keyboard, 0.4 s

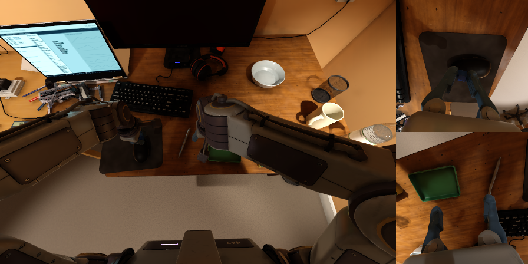R 33 437 151, 0 100 0, -100 0 -2, 72. L -208 480 165, 0 100 0, -11 0 -99, 15. Base. Camera 1312, 0 93 36, 100 0 0

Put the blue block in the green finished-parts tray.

L> x4 B -14 -113 0.1
